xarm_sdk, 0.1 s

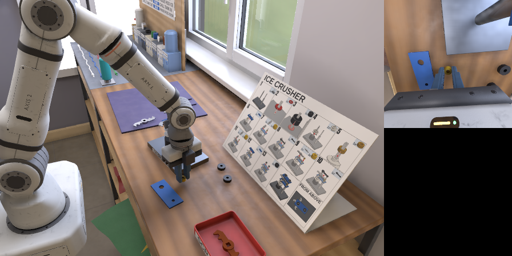R 476 -48 30, 1 0 -100, 97 25 1, 17. Camera 266 -694 643, 29 79 -54, 94 -35 0
arm.set_servo_cartesian([476.2, -47.5, 29.6, 179.6, 0.3, 104.4])
arm.set_gripper_position(129)

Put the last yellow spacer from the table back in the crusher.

arm.set_servo_cartesian([476.4, -47.5, 42.5, 179.6, 0.3, 104.4])
arm.set_gripper_position(1)
